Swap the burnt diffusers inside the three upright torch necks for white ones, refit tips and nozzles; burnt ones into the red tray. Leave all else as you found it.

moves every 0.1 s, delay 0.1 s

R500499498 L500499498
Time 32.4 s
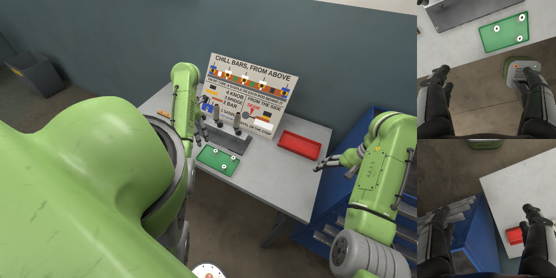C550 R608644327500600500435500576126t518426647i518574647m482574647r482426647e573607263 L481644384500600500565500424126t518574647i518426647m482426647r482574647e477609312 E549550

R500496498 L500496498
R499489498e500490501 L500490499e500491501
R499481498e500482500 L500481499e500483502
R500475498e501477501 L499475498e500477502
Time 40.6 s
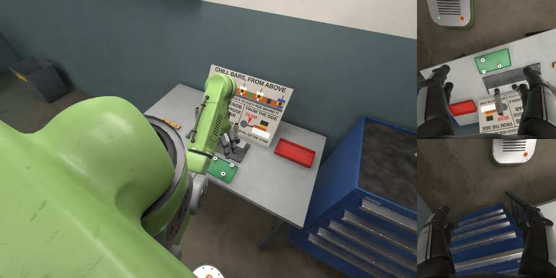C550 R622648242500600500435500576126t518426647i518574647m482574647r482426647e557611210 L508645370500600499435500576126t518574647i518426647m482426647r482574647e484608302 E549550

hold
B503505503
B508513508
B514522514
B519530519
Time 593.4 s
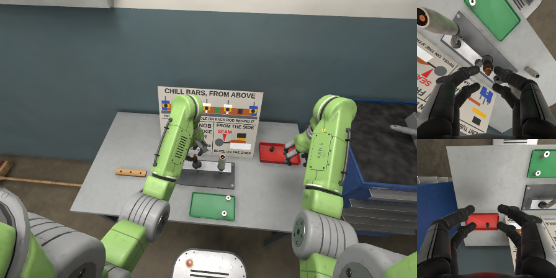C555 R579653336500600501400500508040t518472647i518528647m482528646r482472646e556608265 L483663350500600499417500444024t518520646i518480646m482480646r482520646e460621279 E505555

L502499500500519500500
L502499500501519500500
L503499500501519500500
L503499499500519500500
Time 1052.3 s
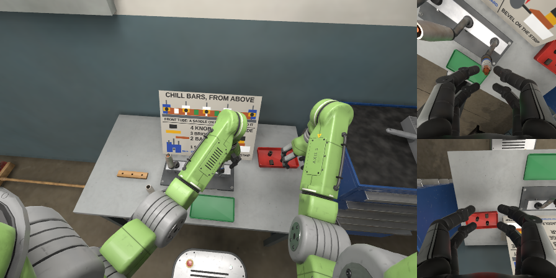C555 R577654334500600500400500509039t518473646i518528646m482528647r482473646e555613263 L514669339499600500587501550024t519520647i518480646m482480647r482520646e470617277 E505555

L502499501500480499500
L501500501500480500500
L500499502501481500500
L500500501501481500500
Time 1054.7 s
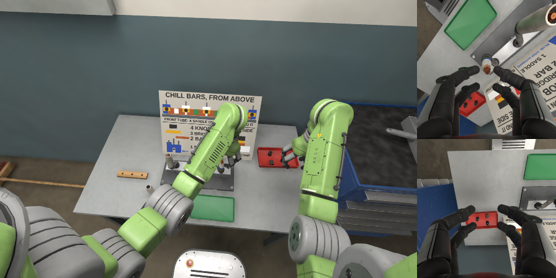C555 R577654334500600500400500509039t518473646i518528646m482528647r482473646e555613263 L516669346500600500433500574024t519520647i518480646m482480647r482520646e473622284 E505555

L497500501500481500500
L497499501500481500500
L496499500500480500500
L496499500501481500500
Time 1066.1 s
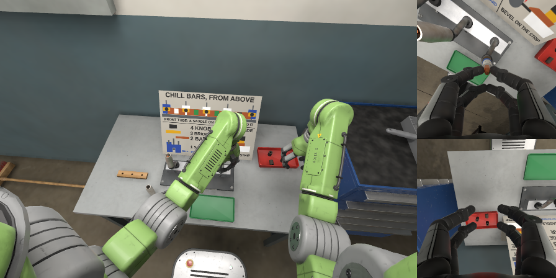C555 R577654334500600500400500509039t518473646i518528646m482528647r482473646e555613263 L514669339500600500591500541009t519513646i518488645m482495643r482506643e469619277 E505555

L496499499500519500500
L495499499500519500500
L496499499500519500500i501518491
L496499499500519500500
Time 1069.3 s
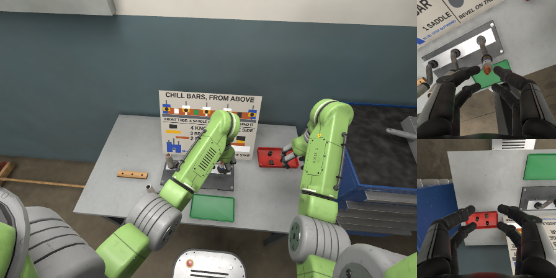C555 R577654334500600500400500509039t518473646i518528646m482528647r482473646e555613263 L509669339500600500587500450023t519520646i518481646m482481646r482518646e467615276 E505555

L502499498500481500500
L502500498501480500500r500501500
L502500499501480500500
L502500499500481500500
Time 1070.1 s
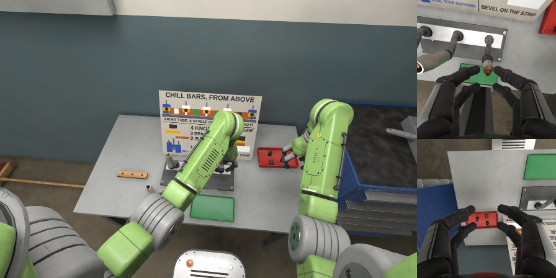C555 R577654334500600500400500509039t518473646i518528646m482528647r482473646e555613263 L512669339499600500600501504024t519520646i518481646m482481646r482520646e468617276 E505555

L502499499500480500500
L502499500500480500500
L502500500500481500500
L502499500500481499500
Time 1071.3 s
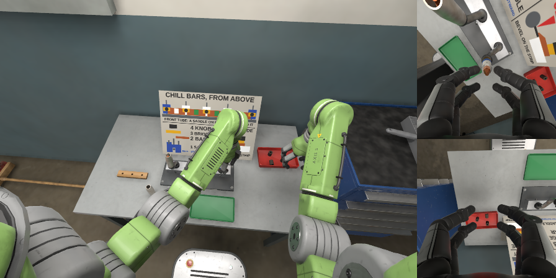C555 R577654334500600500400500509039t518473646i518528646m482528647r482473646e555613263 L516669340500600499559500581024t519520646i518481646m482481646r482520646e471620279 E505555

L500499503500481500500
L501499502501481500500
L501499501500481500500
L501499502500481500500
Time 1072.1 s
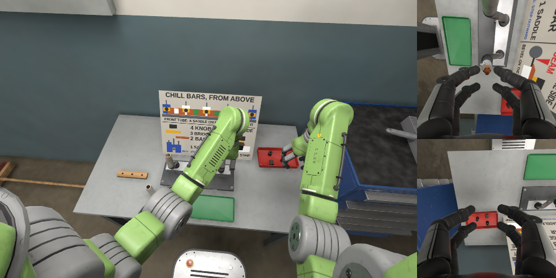C555 R577654334500600500400500509039t518473646i518528646m482528647r482473646e555613263 L517669343500600499504501600024t519520646i518481646m482481646r482520646e473622282 E505555

L499500502501481500500
L499499502500481500500
L498499502500481500500
L498499503500481500500
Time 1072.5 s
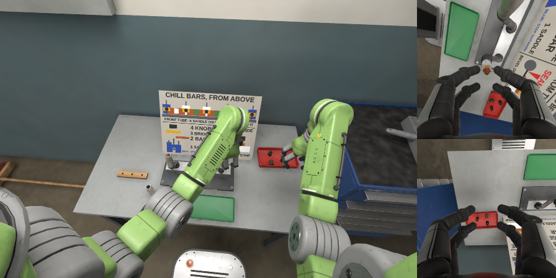C555 R577654334500600500400500509039t518473646i518528646m482528647r482473646e555613263 L517669344500600500475500597024t519520646i518481646m482481646r482520646e473623283 E505555

L498499503500481500500
L498499502500480499500
L497500502500480499500
L497500502500481500500
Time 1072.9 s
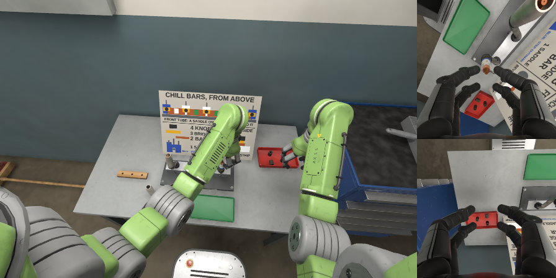C555 R577654334500600500400500509039t518473646i518528646m482528647r482473646e555613263 L516669346500600500447500585024t519520646i518481646m482481646r482520646e473624284 E505555

L497499501500481500500
L497499500500481500500
L497499501500481500500
L497499501500481500500
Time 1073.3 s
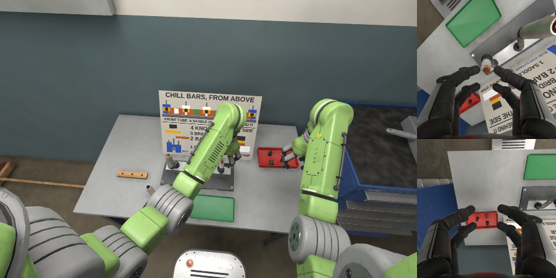C555 R577654334500600500400500509039t518473646i518528646m482528647r482473646e555613263 L515669347500600500425501566024t519520646i518481646m482481646r482520646e473624284 E505555

L497499501500481500500
L497499501500481500500
L496500501500480500500
L496499500501480500500
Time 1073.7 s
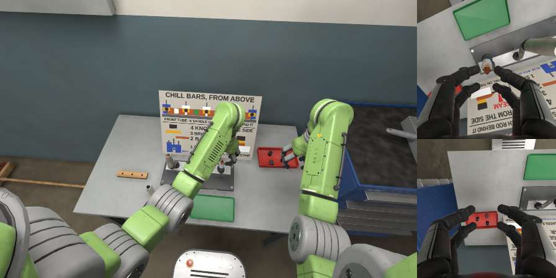C555 R577654334500600500400500509039t518473646i518528646m482528647r482473646e555613263 L515669348500600499409501541024t519520646i518481646m482481646r482520646e473625285 E505555

L496500499500481500500
L497500499500481500500
L497500500500481500500
L496499500500481500500
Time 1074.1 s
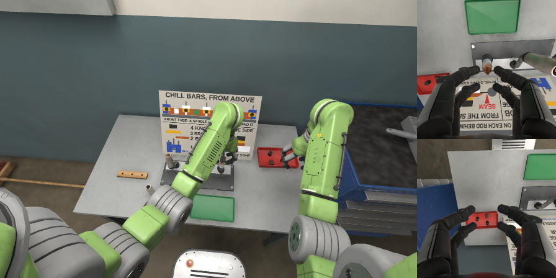C555 R577654334500600500400500509039t518473646i518528646m482528647r482473646e555613263 L513669348500600500401500512024t519520646i518481646m482481646r482520646e473626285 E505555

L496498500500481500500
L496499499500481500500
L496499498500480500500
L496499498500480500500
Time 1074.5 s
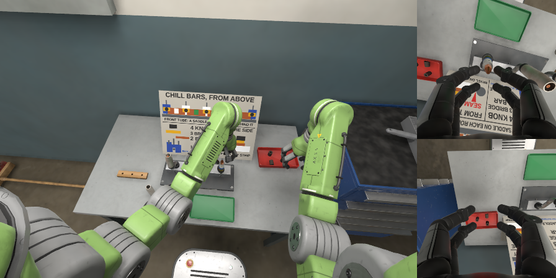C555 R577654334500600500400500509039t518473646i518528646m482528647r482473646e555613263 L512669349500600500401500483024t519520646i518481646m482481646r482520646e472627285 E505555

L496500498500481500500
L497499498500481500500
L497499498500481500500
L496500498500481500500
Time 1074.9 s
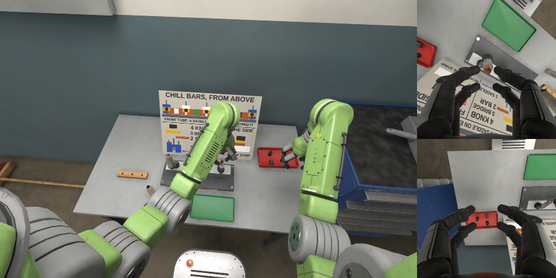C555 R577654334500600500400500509039t518473646i518528646m482528647r482473646e555613263 L511669348500600500411500455024t519520646i518481646m482481646r482520646e472628285 E505555

L496500497500481500500
L497499497500481500500
L497498497500481500500
L496498497500481500500
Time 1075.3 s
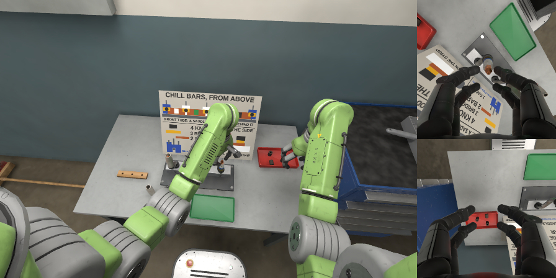C555 R577654334500600500400500509039t518473646i518528646m482528647r482473646e555613263 L509669347500600500428500431024t519520646i518481646m482481646r482520646e471630284 E505555

L497499496500481500500
L497500497500481500500
L497500497500481500500
L498499497500480500500
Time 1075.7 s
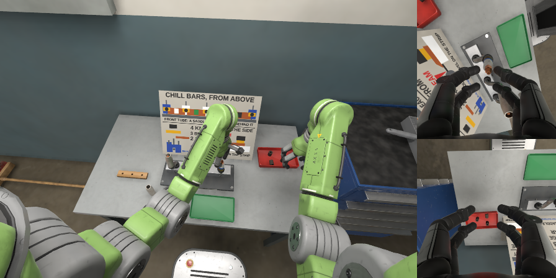C555 R577654334500600500400500509039t518473646i518528646m482528647r482473646e555613263 L508669347500600500451500413024t519520646i518481646m482481646r482520646e470631283 E505555

L498499496500480500500
L498499496500481500500
L499500496500481500500
L499499496500481500500
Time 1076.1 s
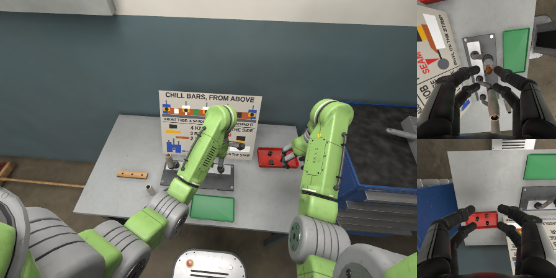C555 R577654334500600500400500509039t518473646i518528646m482528647r482473646e555613263 L507669345500600500479500402024t519520646i518481646m482481646r482520646e470632283 E505555

L499499496500483500500
L499500497500487500500
L500499498500492500500
hold
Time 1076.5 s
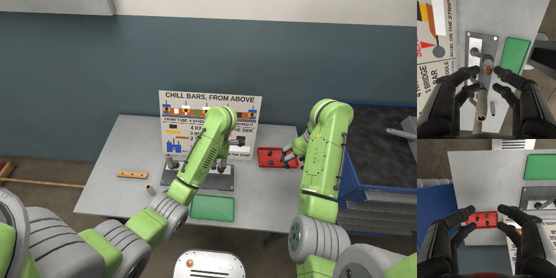C555 R577654334500600500400500509039t518473646i518528646m482528647r482473646e555613263 L507669344500600500505500400024t519520646i518481646m482481646r482520646e470633282 E505555

hold
hold
L498500498
L498500497t500498500i500502500m500502500r500498500
L498500497t500497499i500505499m500505499r500495499
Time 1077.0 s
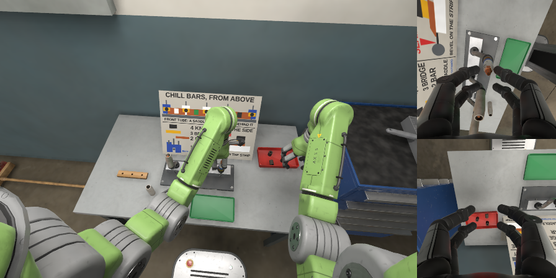C555 R577654334500600500400500509039t518473646i518528646m482528647r482473646e555613263 L507669344500600500507500400023t519520646i518481646m482481646r482520646e470633282 E505555

L499500497t500486495i500520492m500521492r500479492
Lt500499500i500501500m500501500r500499500
Lt500490496i500515494m500514494r500486494
Lt500487495i500520491m500514493r500486493
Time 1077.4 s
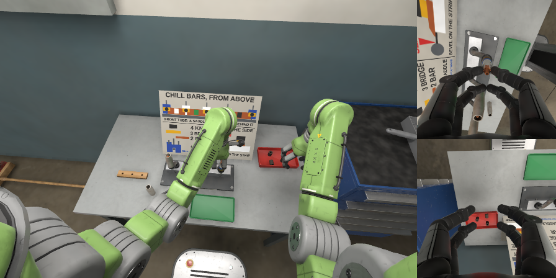C555 R577654334500600500400500509039t518473646i518528646m482528647r482473646e555613263 L507669343500600500507500400012t519514645i518487645m482491644r482510644e469633281 E505555

Lt500479489i500531482m500527484r500473484
Lt500473484i500539473m500532477r500468478
Lt500472483i500539472m500532476r500468477
Lt500471483i500541471m500533476r500467476
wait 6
L499499499500504500500
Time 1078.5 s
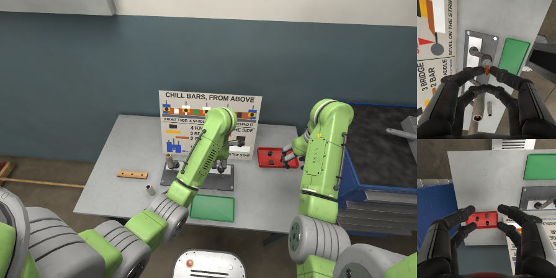C555 R577654334500600500400500509039t518473646i518528646m482528647r482473646e555613263 L507669343500600500507500400007t519512644i518489644m482496642r482505641e469633281 E505555

L499499500500508500500
L499499501500513500500
L499499502501518500500
L499499502501519500500
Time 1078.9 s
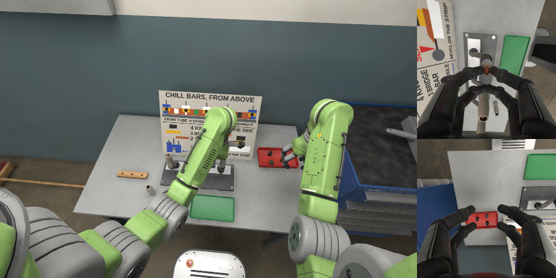C555 R577654334500600500400500509039t518473646i518528646m482528647r482473646e555613263 L507669344500600500492500400007t519512644i518489644m482496642r482505641e469633282 E505555

L500499502500519500500
L500499502500519500500
L500499502500519500500
L500500502500519500500
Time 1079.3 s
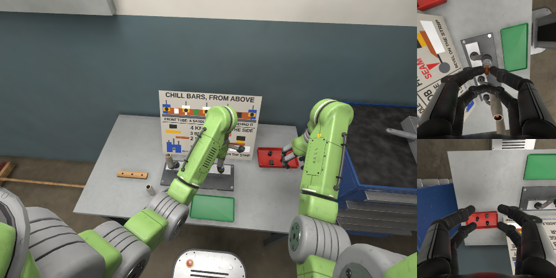C555 R577654334500600500400500509039t518473646i518528646m482528647r482473646e555613263 L508669345500600500464500407007t519512644i518489644m482496642r482505641e470632282 E505555

L500500502500519499500
L500500502500519500500
L501500502500519500500
L501500502500519500500
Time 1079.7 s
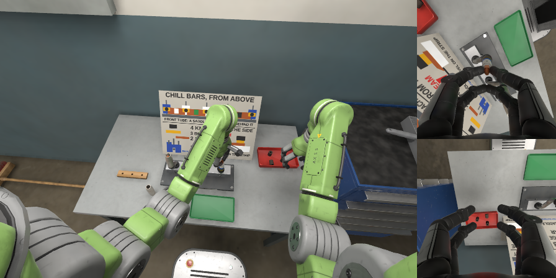C555 R577654334500600500400500509039t518473646i518528646m482528647r482473646e555613263 L508669347500600500438500421007t519512644i518489644m482496642r482505641e470631283 E505555

L501499501500519500500
L502499501500519500500
L502499501500519500500
L502499501501519500500
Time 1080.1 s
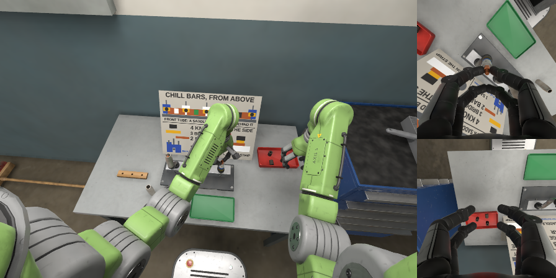C555 R577654334500600500400500509039t518473646i518528646m482528647r482473646e555613263 L509669347500600500418500442007t519512644i518489644m482496642r482505641e471630284 E505555

L502499500501519500500
L502499500500519500500
L502500500500519500500
L502500500500519499500
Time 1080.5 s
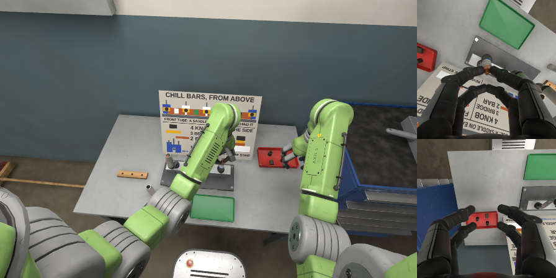C555 R577654334500600500400500509039t518473646i518528646m482528647r482473646e555613263 L511669348500600500405500469007t519512644i518489644m482496642r482505641e472629285 E505555

L502500499500519499500
L502500499500519500500
L502500499500519500500
L502500499500519500500
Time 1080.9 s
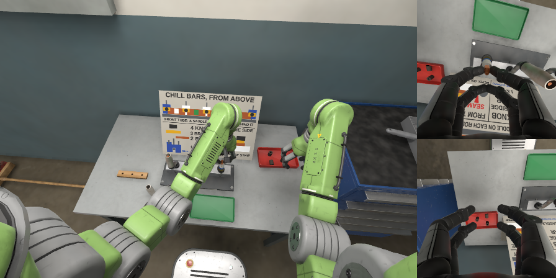C555 R577654334500600500400500509039t518473646i518528646m482528647r482473646e555613263 L512669348500600500400500497007t519512644i518489644m482496642r482505641e472628285 E505555

L501499498500519500500
L501499498500519500500
L501499498500519500500
L501499498500519500500
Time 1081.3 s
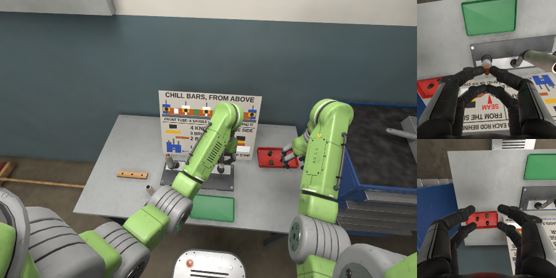C555 R577654334500600500400500509039t518473646i518528646m482528647r482473646e555613263 L513669348500600499403500526007t519512644i518489644m482496642r482505641e472627285 E505555

L501499498501519500500t499472483i501541470
L501499497501519500500
L501499497500519500500
L501499497500519500500
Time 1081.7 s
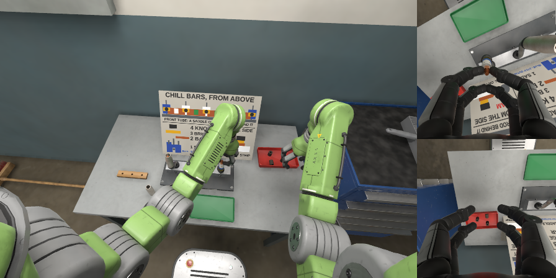C555 R577654334500600500400500509039t518473646i518528646m482528647r482473646e555613263 L515669347500600500415500553007t518512644i518489644m482496642r482505641e473626284 E505555

L501499497500519500500
L501499497500519499500
L500499497500519499500
L500499497500519500500
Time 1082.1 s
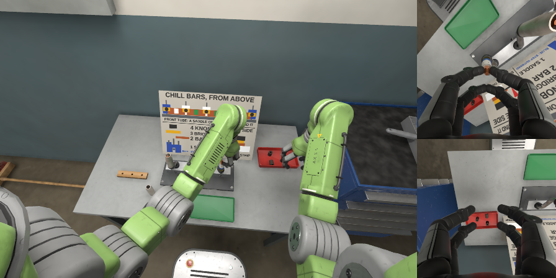C555 R577654334500600500400500509039t518473646i518528646m482528647r482473646e555613263 L516669346500600500434500575007t518512644i518489644m482496642r482505641e473625284 E505555

L500499496500519500500
L500499496500519500500
L500499496500519500500
L500499496500519500500
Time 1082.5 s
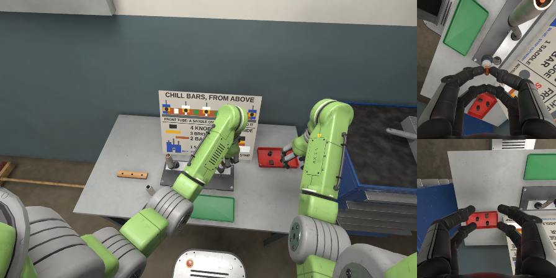C555 R577654334500600500400500509039t518473646i518528646m482528647r482473646e555613263 L516669345500600500458500591007t518512644i518489644m482496642r482505641e473625283 E505555

L500499496500519500500
L499499496500520500500
L499499496500519500500
L499499496500519500500
